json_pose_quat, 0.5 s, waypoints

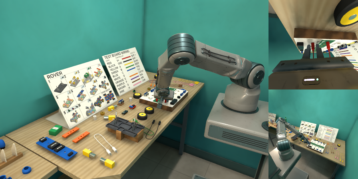R 464 -99 59, 14 -73 -67, 98 20 -1, 18. Base. Camera 75 1042 609, 44 -82 -38, -88 -48 2
{"arm": {"position": [0.464, -0.099, 0.059], "rotation": [0.310, 0.576, 0.711, -0.259], "gripper": 0.018}, "base": [0.000, 0.000, 0.000]}

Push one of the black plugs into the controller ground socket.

{"arm": {"position": [0.452, 0.018, 0.153], "rotation": [0.273, 0.577, 0.737, -0.220], "gripper": 0.021}}
